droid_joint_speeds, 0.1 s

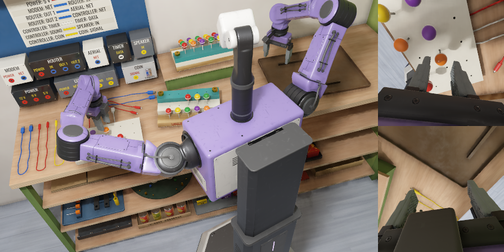R joints 170 34 -13 106 -15 -70 81, 441 -439 171, 0 0 -100, -90 -44 0, 94. L joints 124 59 49 93 78 94 41, 530 362 112, 0 0 -100, 68 -74 0, 38. Torso joints 706. Base. Camera -591 426 1159, 64 -25 -73, -46 -89 -9

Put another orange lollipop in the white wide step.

[0.00, 0.00, 0.00, 0.00, 0.00, 0.00, 0.00, 0.00, -0.14, 0.02, -0.01, 0.02, -0.01, -0.17, 0.09, 0.59, 0.000, 0.000, 0.000, 0.00]
